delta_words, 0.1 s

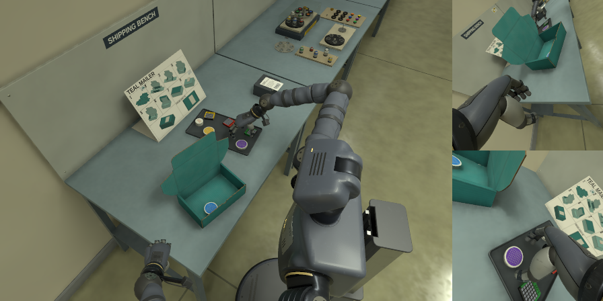R 71 1078 976, 0 100 0, -100 0 -7, 71, tips 15 4 124, 24 90 126, 6 90 126, -10 41 65, -22 39 59. L -215 1019 355, -10 98 17, -3 17 -99, 40, tips 14 -19 124, 21 -74 126, 4 -74 125, -13 -75 121, -27 -77 109. Base. Camera 1152, -1 77 63, 100 1 0

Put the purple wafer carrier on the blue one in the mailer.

R left 3 down 31 near 6 open 1t500500500i500500500m500500500r500500500l500500500 L right 0 close 1t500500500i500501500m500501500r500500500l500500500
